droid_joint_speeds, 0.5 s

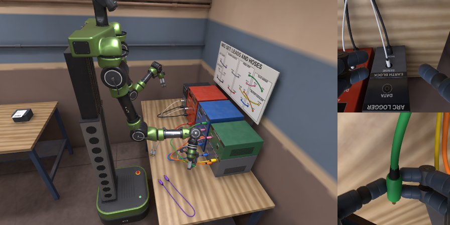R joints 9 9 84 -40 -103 -65, 502 -368 112, 13 -9 -99, 60 80 0, 10, tips 0 -14 128, 12 14 130, -12 13 130. L joints 35 5 118 -14 -81 -133, 481 493 292, 34 -7 -94, 20 98 0, 60, tips 0 39 137, 12 -38 138, -12 -38 138. Torso joints 754. Base. Camera 144 -1079 1061, 20 80 -56, 98 -21 4

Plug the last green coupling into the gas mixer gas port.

[-0.03, -0.06, 0.26, -0.04, 0.15, -0.37, 1.00, 0.000, 0.000, 0.000, 0.000, 0.000, 0.000, 0.000, 0.000, 0.000, 0.00, 0.00, 0.00, 0.00, 0.00, 0.00, 0.53, 0.000, 0.000, 0.000, 0.000, 0.000, 0.000, 0.000, 0.000, 0.000, 0.000, 0.000, 0.000, 0.000]
